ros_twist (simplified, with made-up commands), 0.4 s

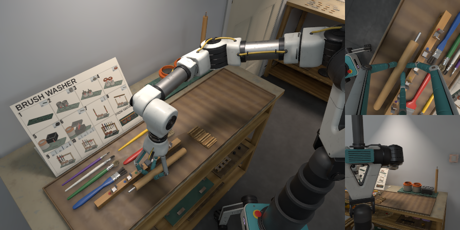R 607 5 41, 14 2 -99, 71 -70 8, 25, tips 0 -24 199, 14 9 198, -14 9 198. Base. Camera 532 499 851, 0 -70 -72, -100 -2 2

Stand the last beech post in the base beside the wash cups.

twist: {linear: {x: 0.001, y: -0.002, z: 0.090}, angular: {x: 0.42, y: -0.38, z: 0.03}}
gripper: {position: 0.011}
thumb: {thumb_x: 0.000, thumb_y: 0.000, thumb_z: 0.000}
index: {index_x: 0.000, index_y: 0.000, index_z: 0.000}
middle: {middle_x: 0.000, middle_y: 0.000, middle_z: 0.000}
cmd_vel: {linear: {x: 0.000, y: 0.000}, angular: {z: 0.000}}
